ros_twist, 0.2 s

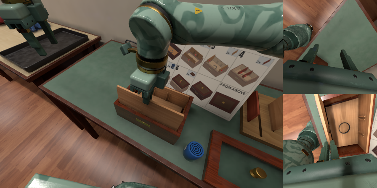R 384 31 182, -4 2 -100, 94 -34 -5, 6. L 484 388 270, 0 -1 -100, 99 17 0, 66. Base. Camera 166 13 470, 63 11 -77, 17 -99 0

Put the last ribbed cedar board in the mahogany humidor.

right_twist: {linear: {x: -0.010, y: 0.004, z: -0.127}, angular: {x: 0.00, y: 0.00, z: 0.00}}
right_gripper: {position: 0.000}
left_twist: {linear: {x: 0.000, y: 0.000, z: 0.000}, angular: {x: 0.00, y: 0.00, z: 0.00}}
left_gripper: {position: 0.066}
cmd_vel: {linear: {x: 0.000, y: 0.000}, angular: {z: 0.00}}
